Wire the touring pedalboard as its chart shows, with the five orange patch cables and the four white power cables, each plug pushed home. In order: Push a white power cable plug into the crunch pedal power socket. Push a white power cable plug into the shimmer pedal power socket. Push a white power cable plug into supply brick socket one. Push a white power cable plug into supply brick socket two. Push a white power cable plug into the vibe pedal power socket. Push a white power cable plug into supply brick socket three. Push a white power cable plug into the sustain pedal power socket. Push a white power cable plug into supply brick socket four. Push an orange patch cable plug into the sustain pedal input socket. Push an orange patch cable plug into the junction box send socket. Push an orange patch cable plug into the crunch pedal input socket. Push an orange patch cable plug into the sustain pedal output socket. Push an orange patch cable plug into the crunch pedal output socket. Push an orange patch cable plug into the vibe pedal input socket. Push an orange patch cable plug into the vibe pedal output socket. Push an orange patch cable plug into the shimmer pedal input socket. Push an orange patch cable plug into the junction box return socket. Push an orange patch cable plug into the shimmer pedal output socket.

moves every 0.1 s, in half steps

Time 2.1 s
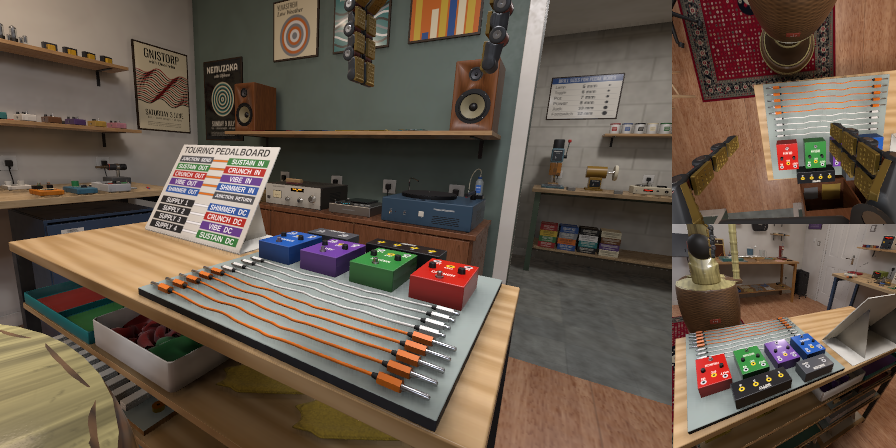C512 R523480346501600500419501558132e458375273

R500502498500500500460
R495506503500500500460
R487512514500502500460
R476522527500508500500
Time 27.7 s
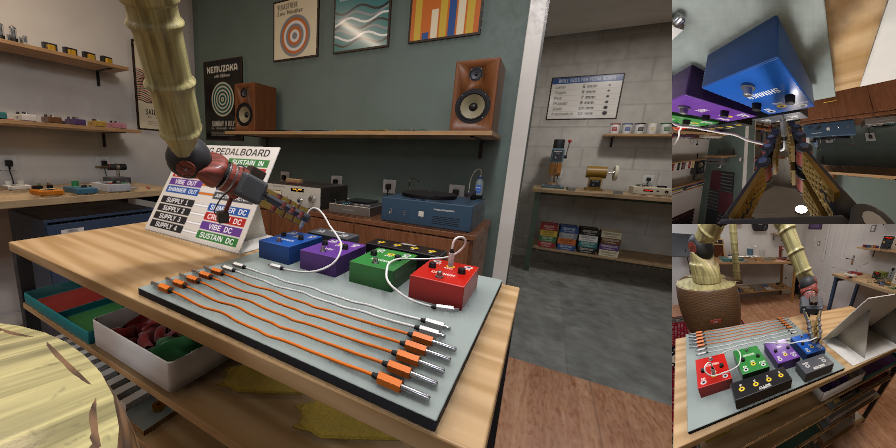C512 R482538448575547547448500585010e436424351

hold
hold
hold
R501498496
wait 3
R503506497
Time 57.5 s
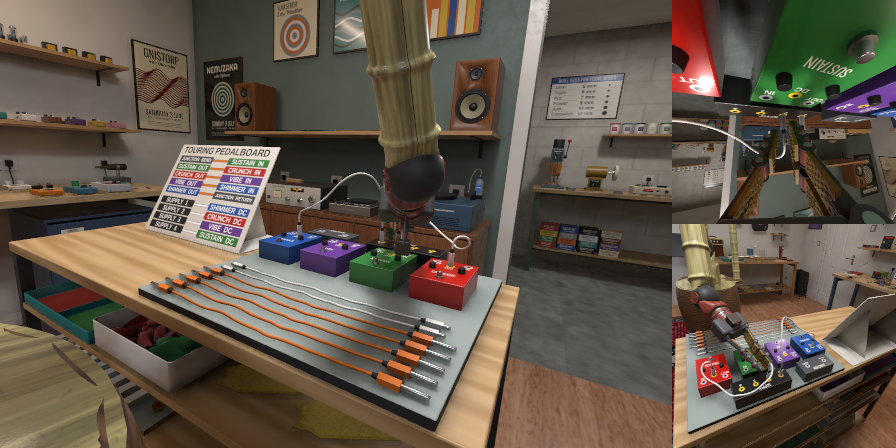C512 R538539427513547588401500515016e494419322

R493442448500502506500
R493432448496504516500
R490432453489508528500
R488440460483512539500
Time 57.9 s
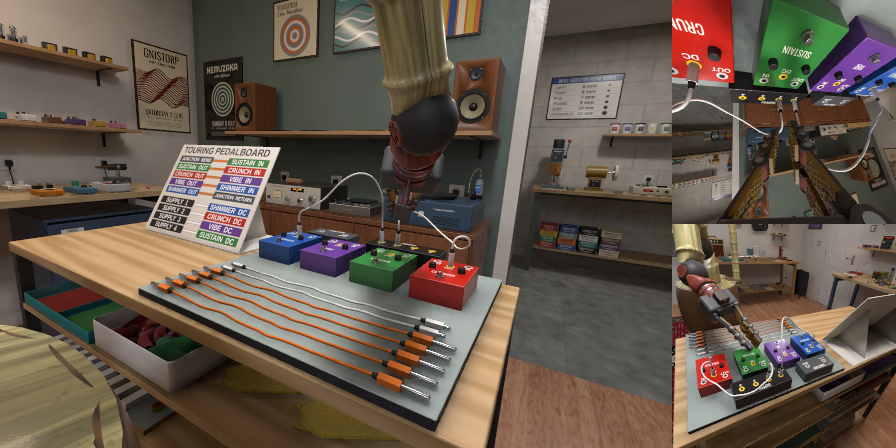C512 R536525416510552585403486520016e490406312

R477456467481518546500
R462476475479522547500
R448494482478522545500
R441508488476524543500
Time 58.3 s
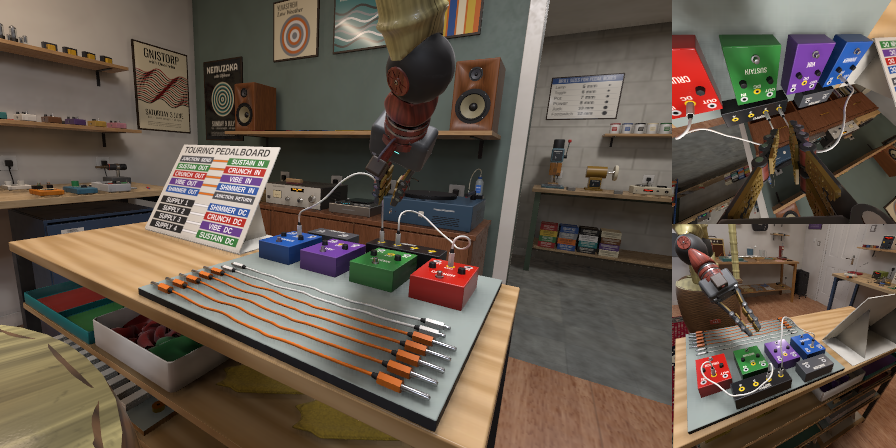C512 R527520411503566575417460538016e484395307

R436518494476528543500
R437520498476530541500
R435522498475530538500
R437522496474530534500
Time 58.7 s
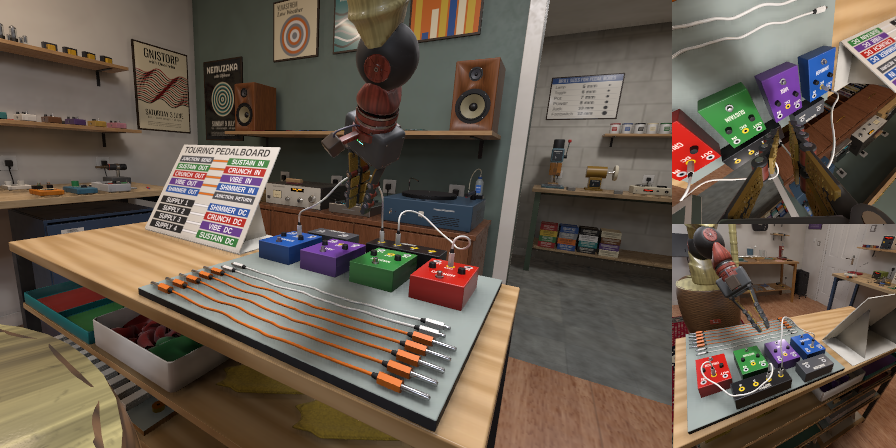C512 R515523411497578563438449560016e479391310

R439524495473532532500
R441524495474534527500
R445522494475534525500
R445520496475534523500
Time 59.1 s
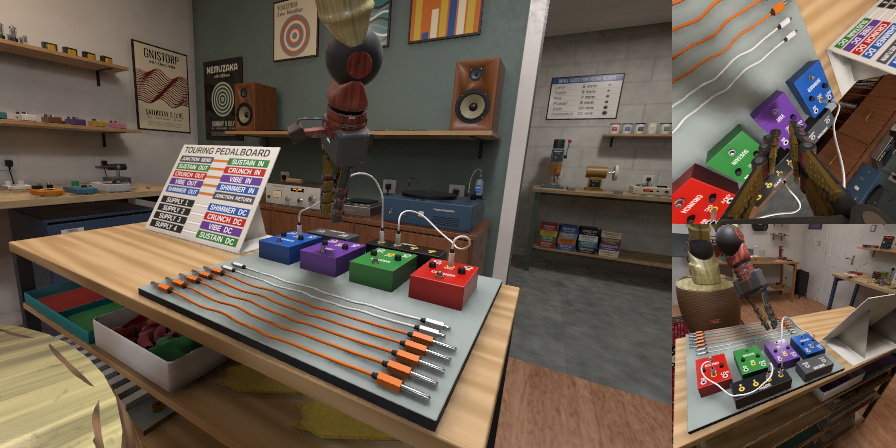C512 R500528410494588546469454583016e474390315

R446522497474536521500
R444522498473538517500
R442520498473540515500
R440520499472542513500
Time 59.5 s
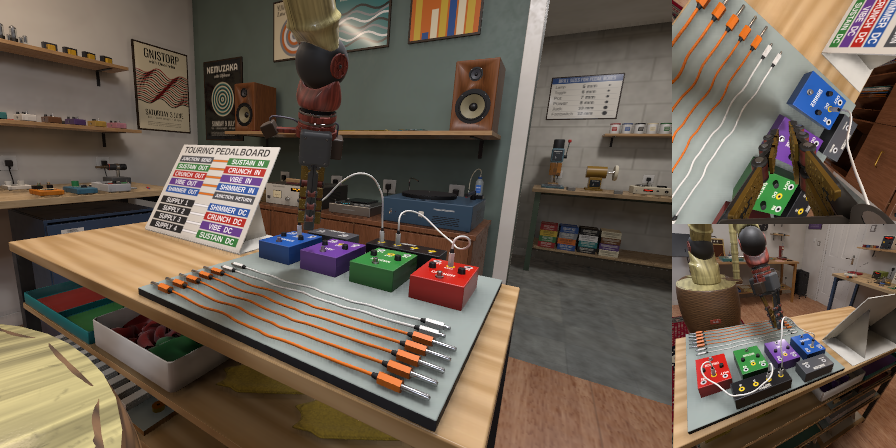C512 R487532411493595530499470595016e469391321

R440524499472544511500
R439532497473546507500
R441534497472548503500
R439536497473548501500
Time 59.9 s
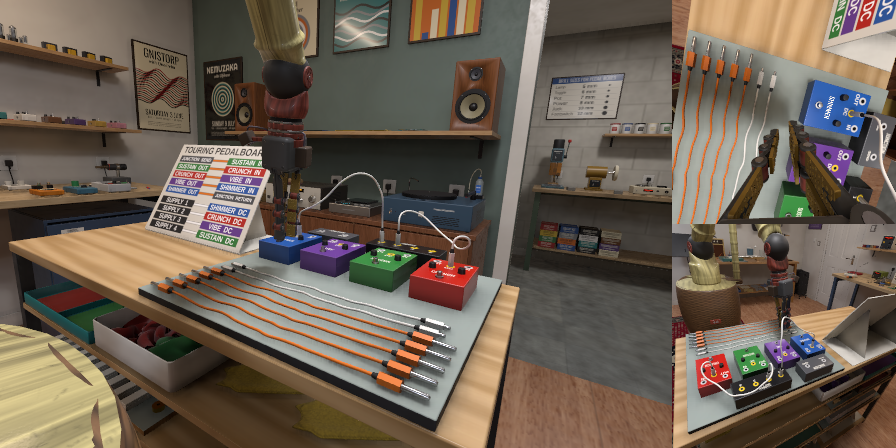C512 R474539411496599511533491594016e462396329

R439540495477546498500
R445540494483536496500
R453536495489522497500
R466526496496512499500
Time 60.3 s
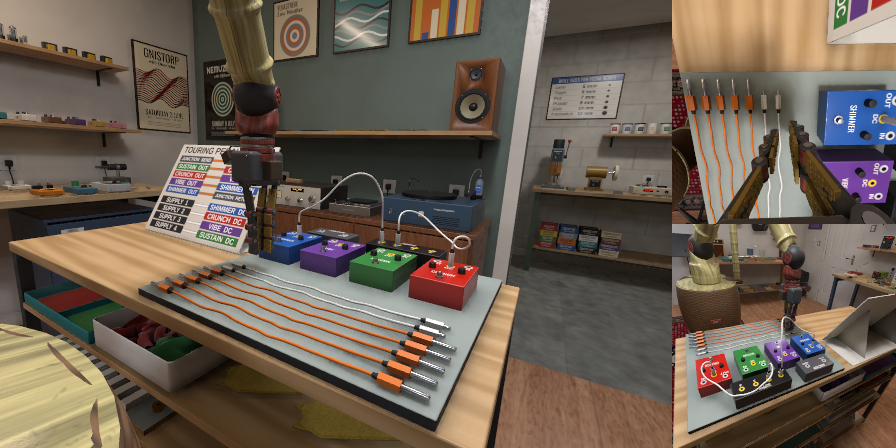C512 R462547411500600500553500585016e455402337

R479516497
R489508499
hold
R499502496
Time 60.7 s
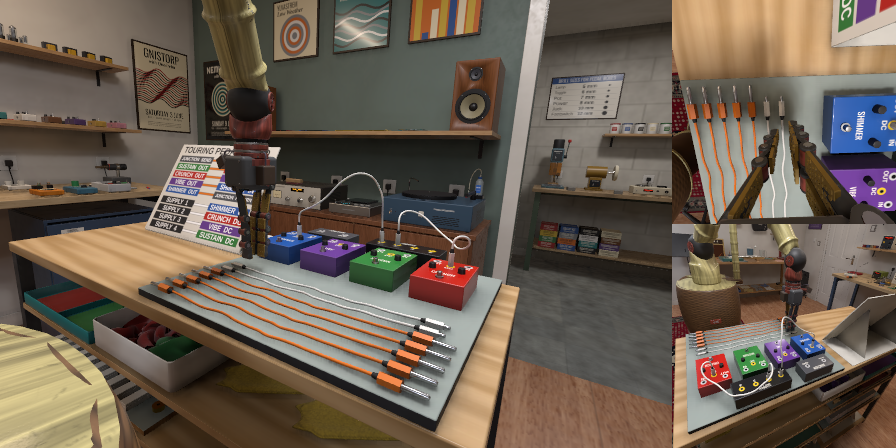C512 R460548411500600500554500584016e454404339

R499502496
hold
R500500498
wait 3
R501500498
hold
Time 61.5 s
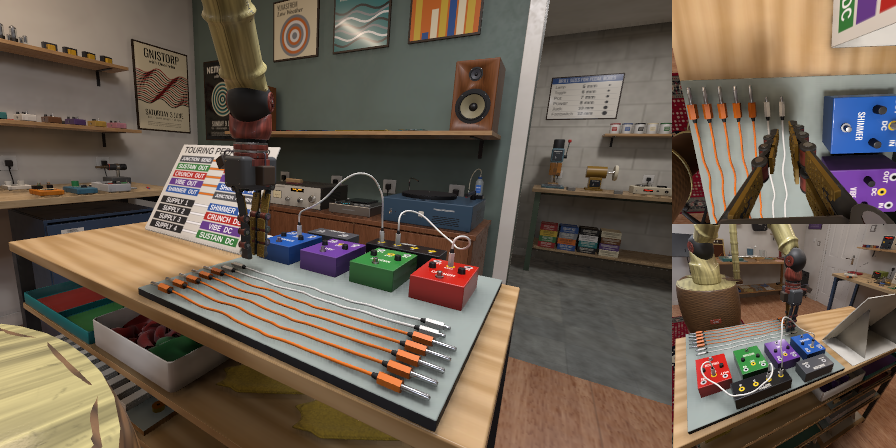C512 R460548411500600500554500584016e454404339

hold
hold
R492504502
R483508506
R478516510
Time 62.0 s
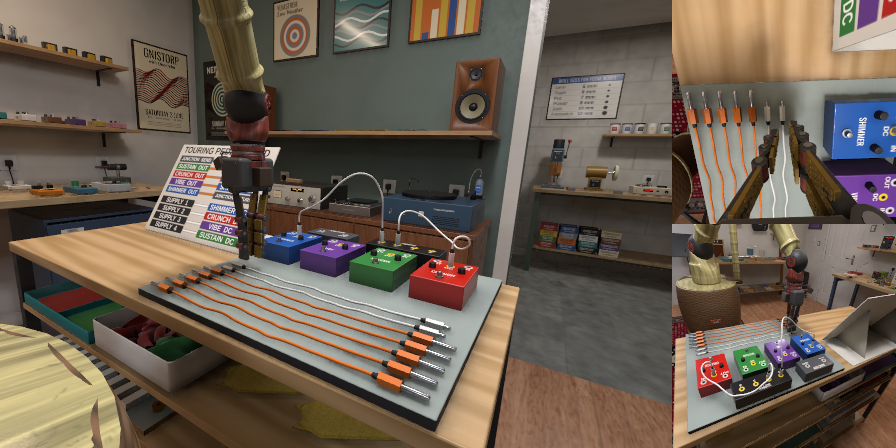C512 R458549413500600500554500584016e453405340

R478522512500502500500
R485524508
R496522501
R501518498
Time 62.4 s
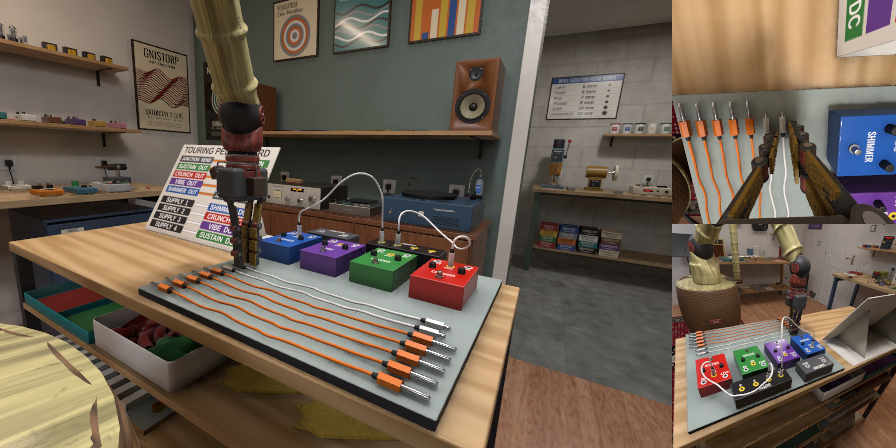C512 R455554414500600499555501584016e452408343

R502512500
R500512500
R500512500
hold
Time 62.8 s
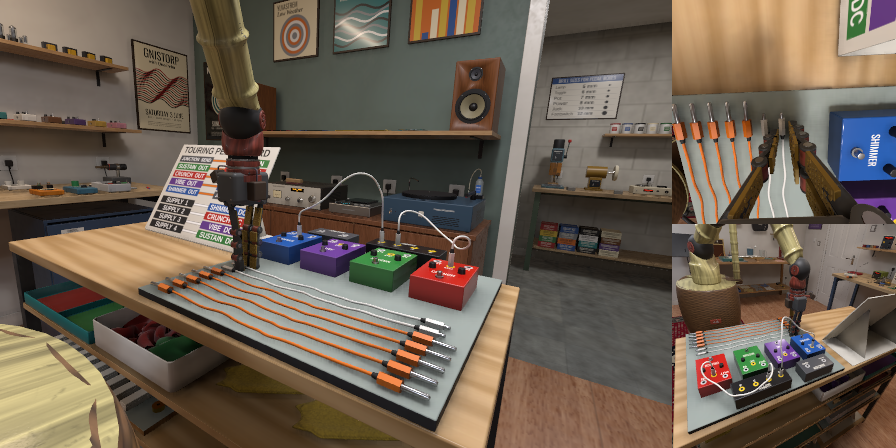C512 R455556415500600499555500584016e452410344

R501508498500500500492
R501508498500500500492
R501508498500500500492
hold
hold
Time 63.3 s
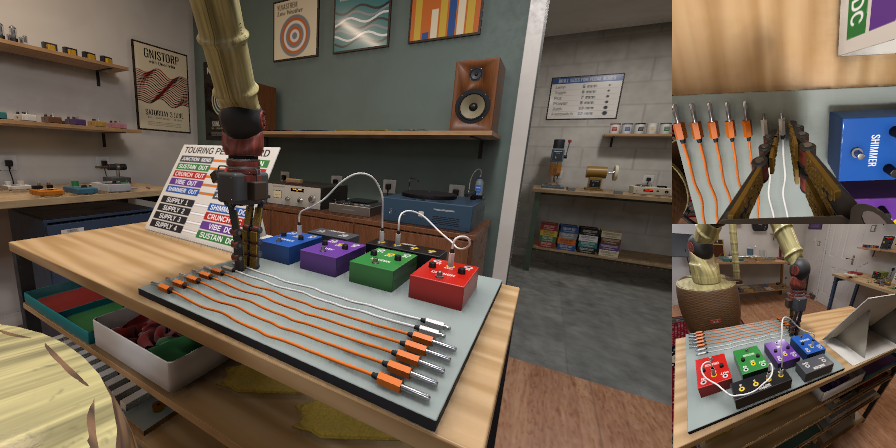C512 R455556415500600499555501584014e452410345

hold
R499506496500500500488
R499506494
hold
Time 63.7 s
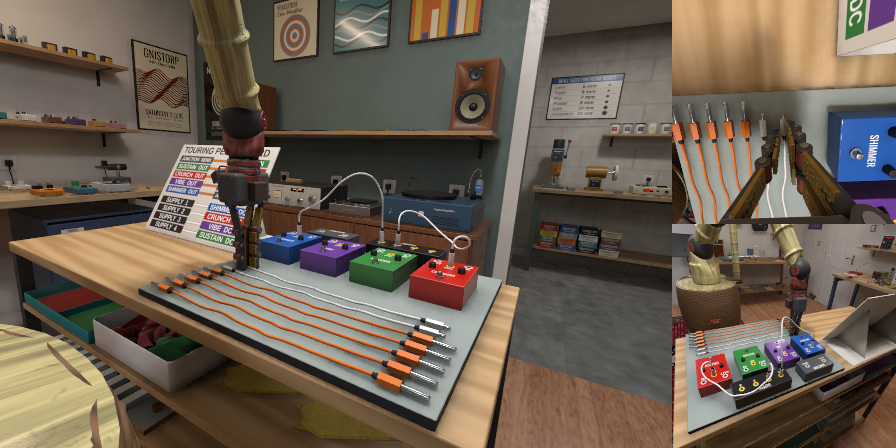C512 R456556415500600499555500583010e452410345

hold
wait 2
R499488494
R499466494
R501440496501498498500
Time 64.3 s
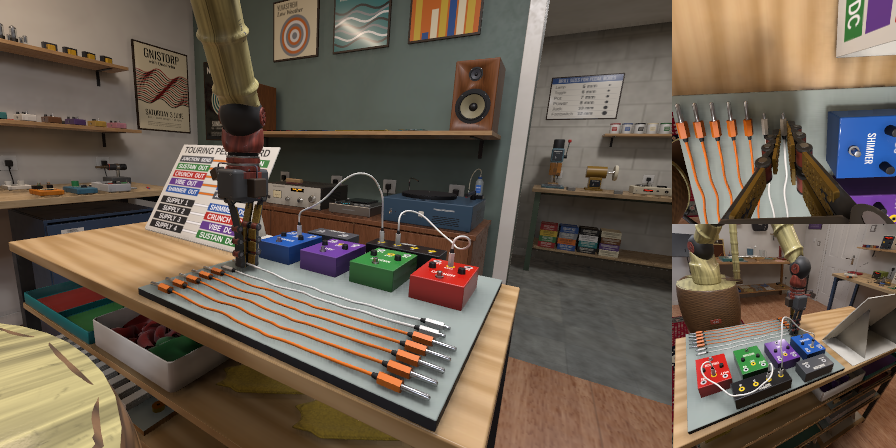C512 R455554415500600499555501584009e452408343

R507424496503494495500
R526424495509482485500
R546432492512470474500
R561450488512464468500
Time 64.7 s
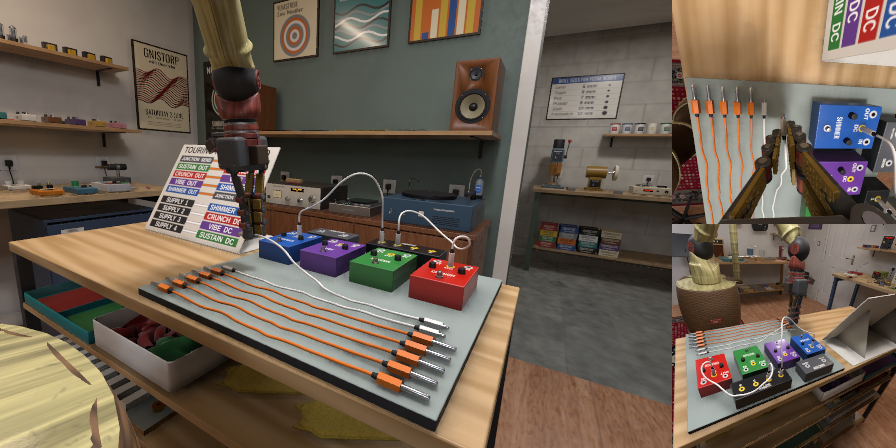C512 R460538414510599506544490589009e450398333

R571466486511462464500
R577480484510464460500
R577484486510464460500
R575484493508464459500
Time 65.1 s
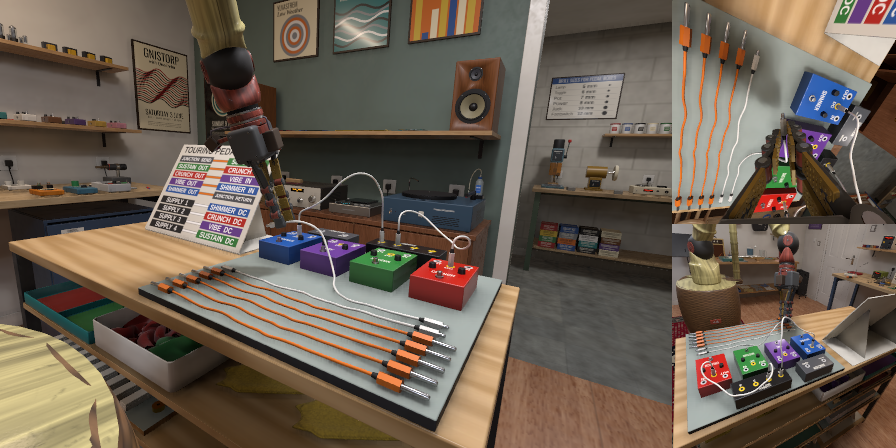C512 R474533411529594518517477596009e450392326

R571484504506464457500
R567486520503466456500
R562490534501468454500
R550494551500470452500
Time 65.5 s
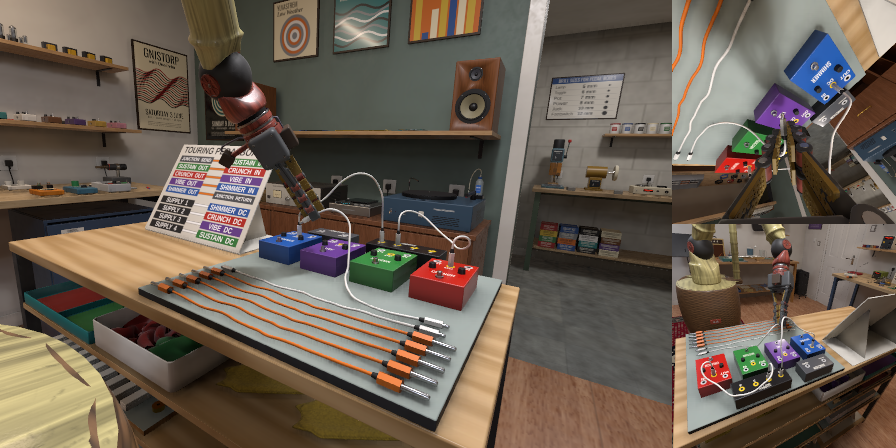C512 R491529415552579532481474595009e451394327

R537498563500472451500
R528500569498474451500
R527504565496474452500
R534514543495478456500
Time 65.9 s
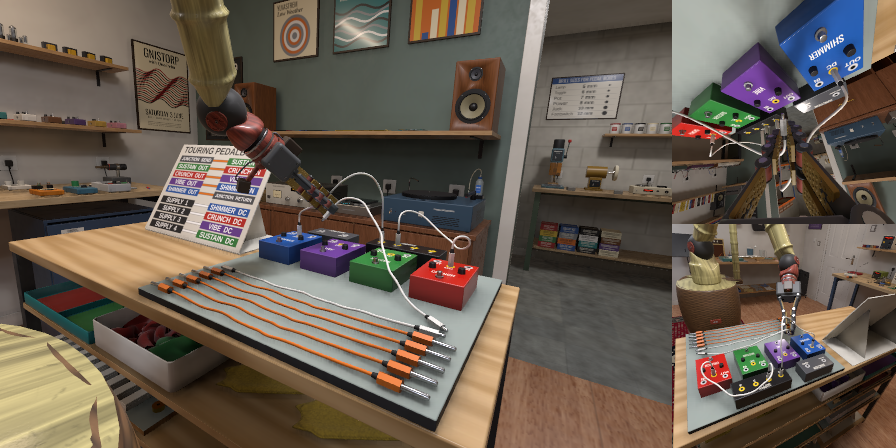C512 R499529429569559542456488589009e449404338

R540526519497482464500
R537536501498490476500
R529540493
R515532492501498496500
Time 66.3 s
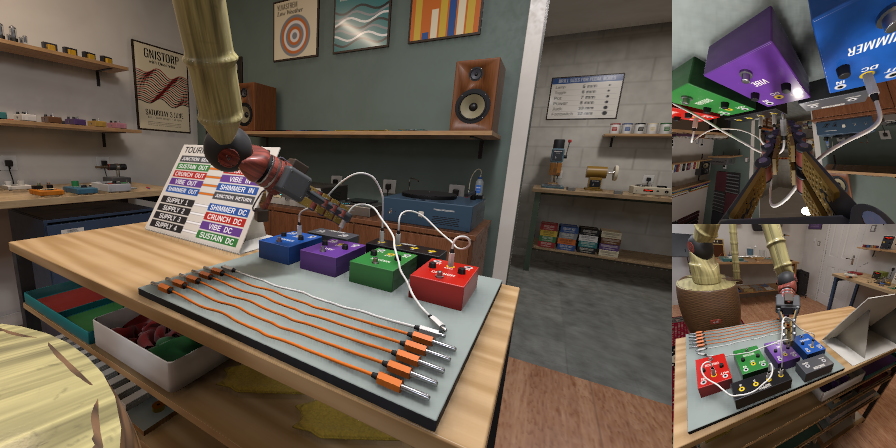C512 R506535432575547546448499586009e451413345

R507518494
R503508497
hold
hold
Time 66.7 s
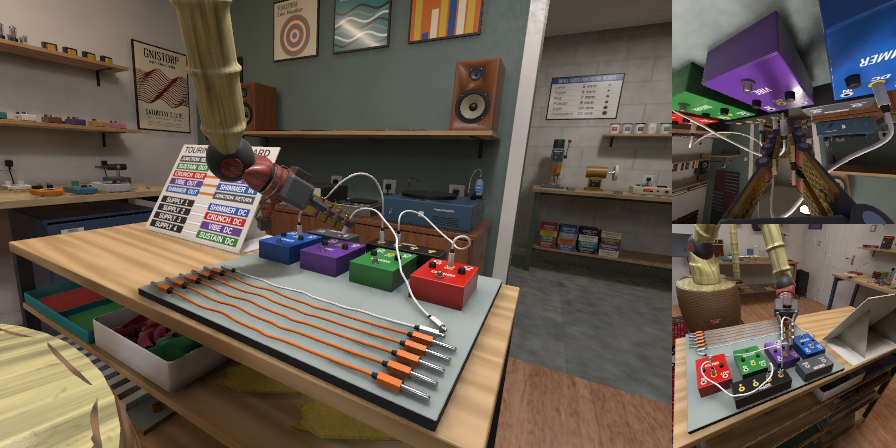C512 R507538432575546547448499585009e452415347

hold
hold
R503506495
R503512497
R503514497
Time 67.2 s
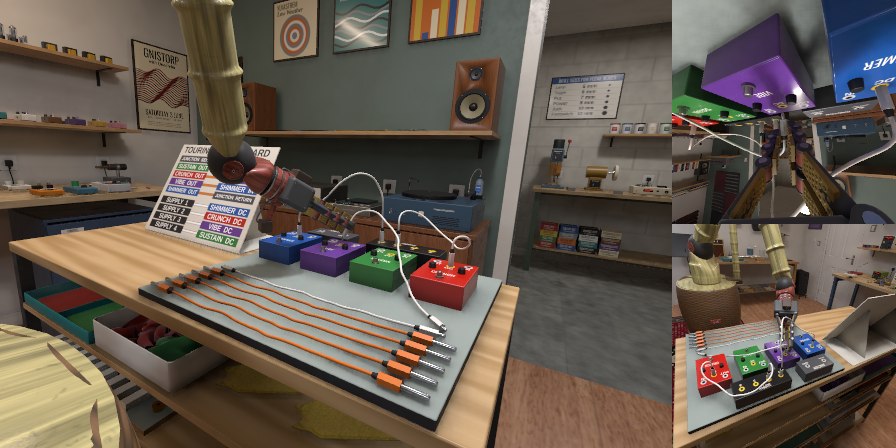C512 R508539432575546547448499585009e452416347

R501514498
R500514498
R500512498
R500510498
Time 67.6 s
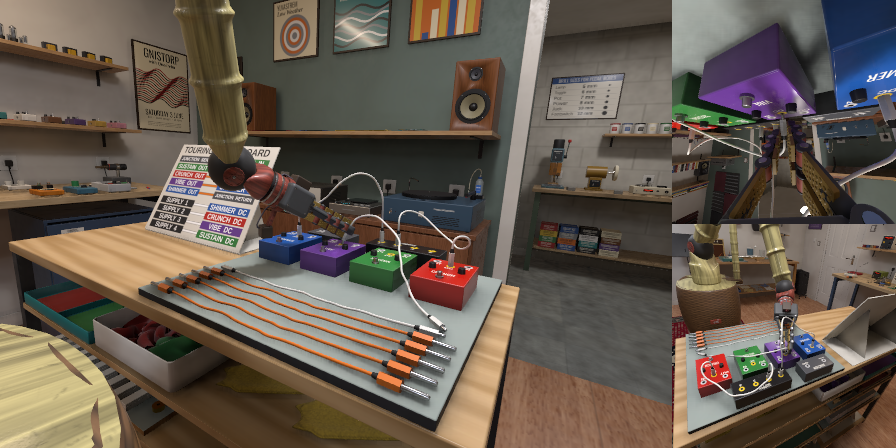C512 R508542432575546547448499585009e452418349

R499508496
R497508495
R494508491
R489506488
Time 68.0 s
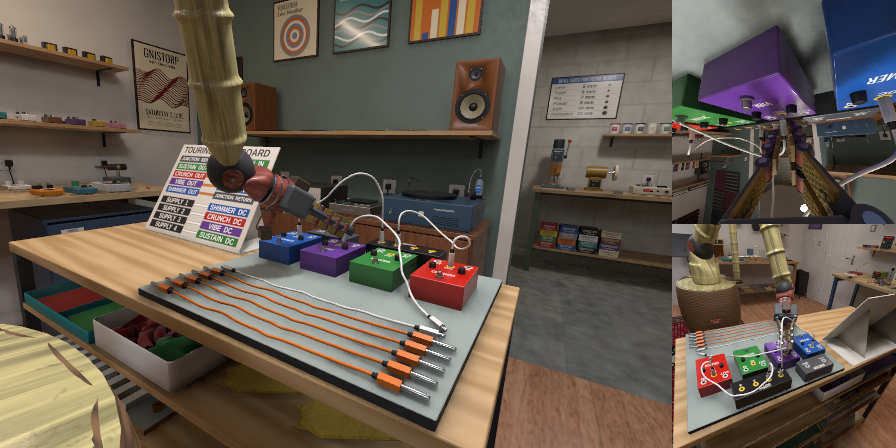C512 R507542432576545547448499585009e452419349

R484506486
R481506484
R483508484
R488510486
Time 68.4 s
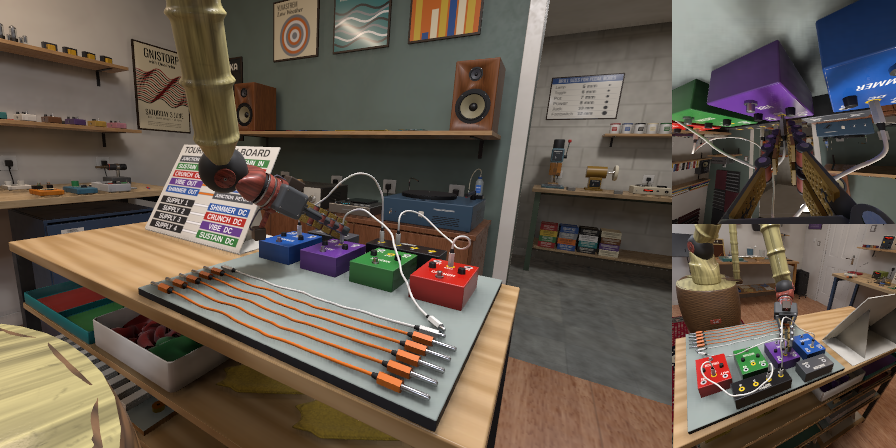C512 R505542430576545547448499585010e450418348

R494508491
R501508496
R504510499
R503514497
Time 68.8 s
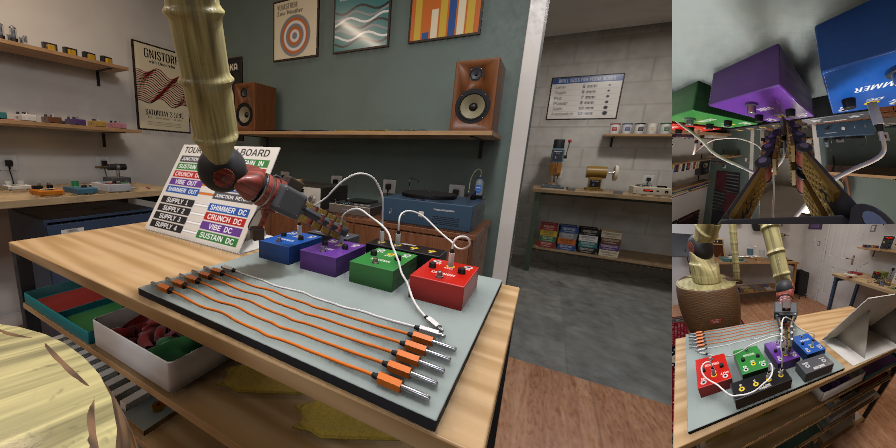C512 R504542430576546547448499585010e450418348

R503520497
R501524496
R501524496
R499522494
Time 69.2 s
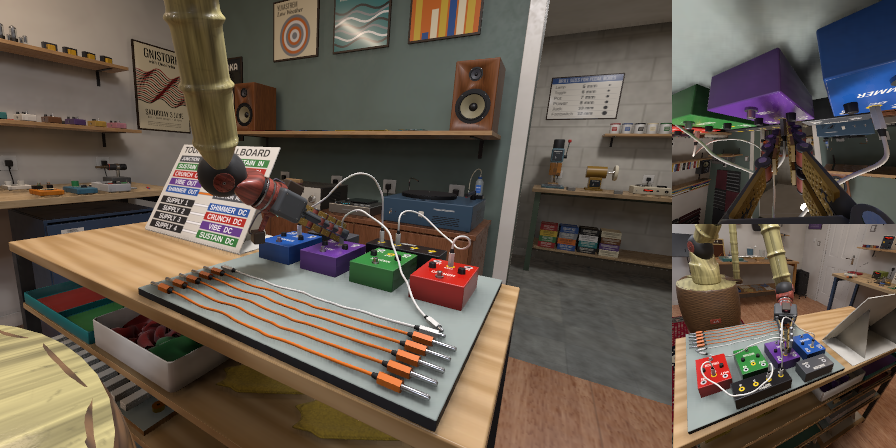C512 R504543430576545547448499585010e450420350

R499520494
R499512494
R499504494
R499498494
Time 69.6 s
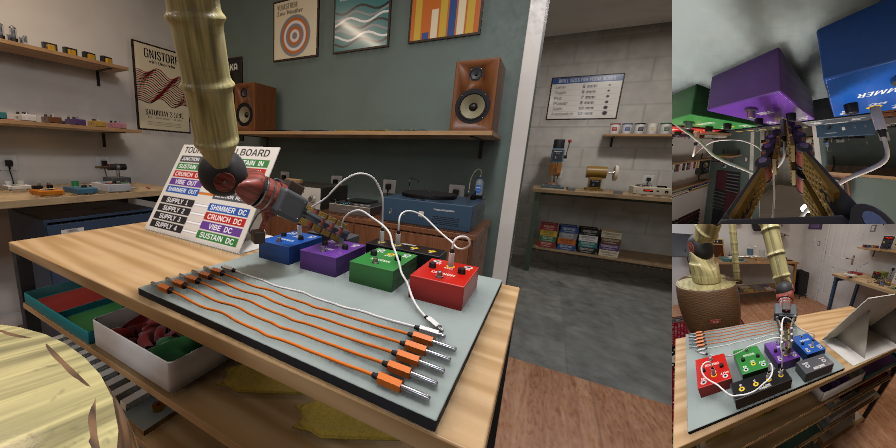C512 R505543430576545547448499585010e450419349

R499496494
R499494494
hold
hold
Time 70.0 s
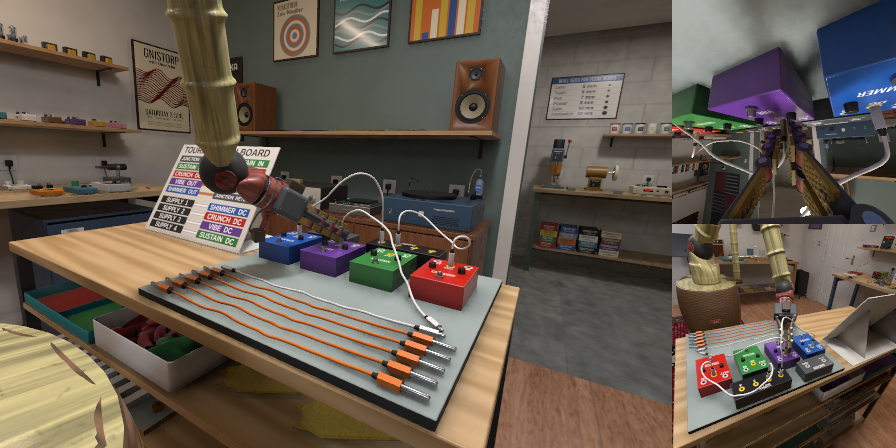C512 R505543430575547547447499585010e450418348

R499494494500500500514
R499494494500500500507
hold
hold
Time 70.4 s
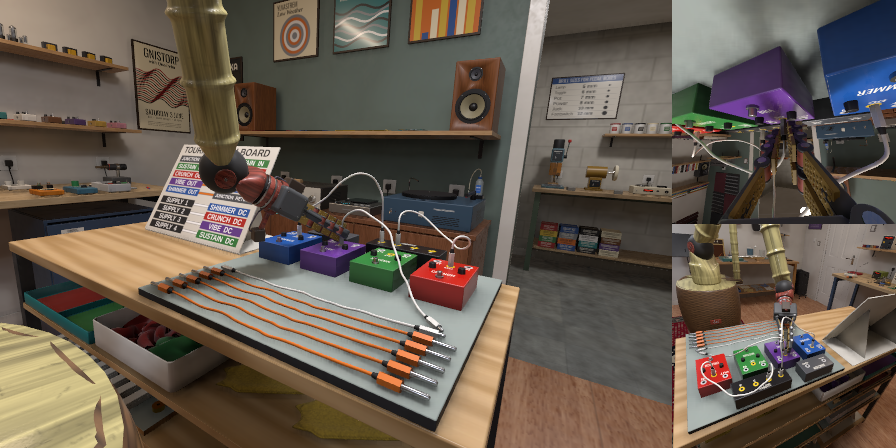C512 R504542429575547547447499585014e450418348

hold
hold
R495498495
R482488488
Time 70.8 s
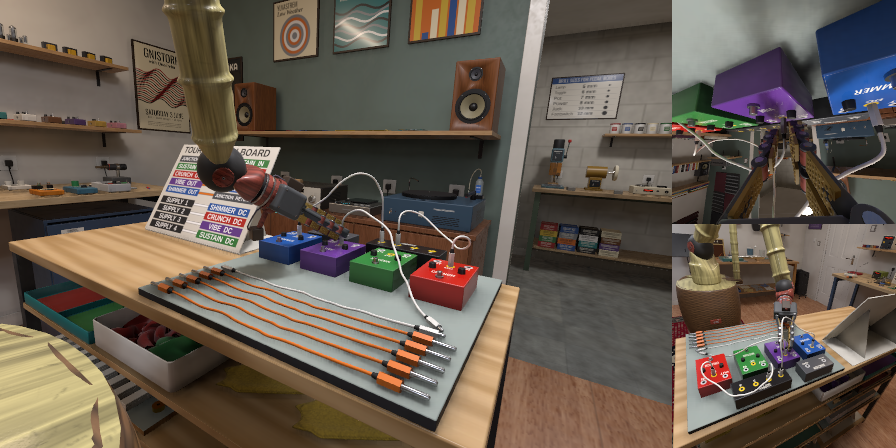C512 R503542429575547547447499585017e450417348

R465476478
R455464468
R461464454494500500500
R480468439482498501500
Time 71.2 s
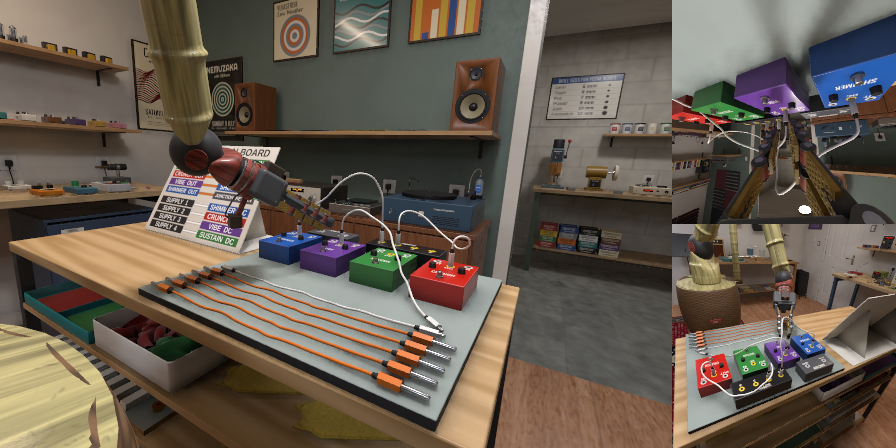C512 R495535421575548546447502585017e445410342

R504480435468494502500
R526492440455492503500
R537504445448488507500
R542508448447484510500
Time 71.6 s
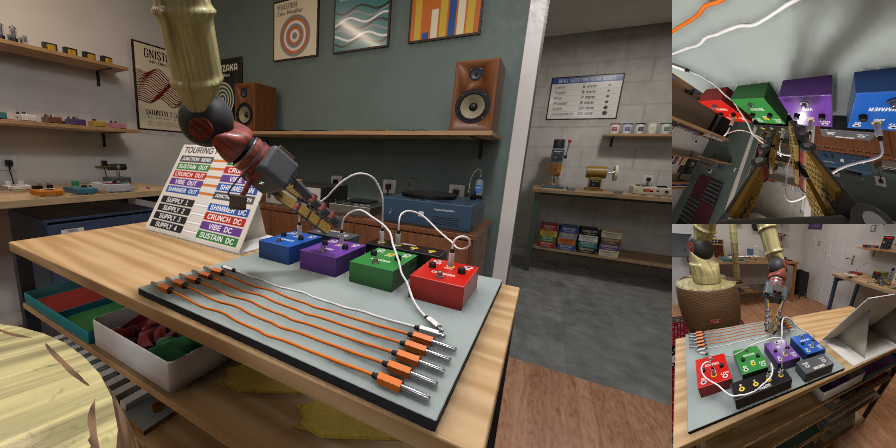C512 R500533409570563533440527575017e448401333

R542508448447482512500
R542508448450480515500
R545506449453476518500
R547508449456474520500
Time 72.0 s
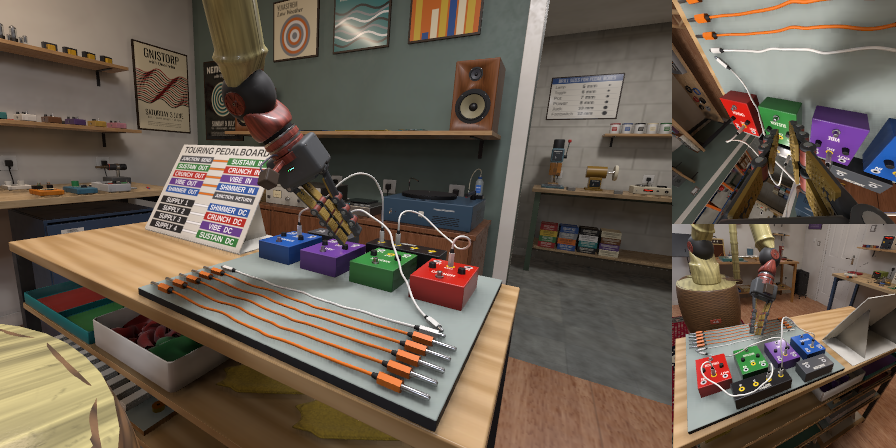C512 R509534398558580518425543551017e457395327

R547508451460472523500
R547508451465470524500
R547508451469470524500
R543510450472468526500
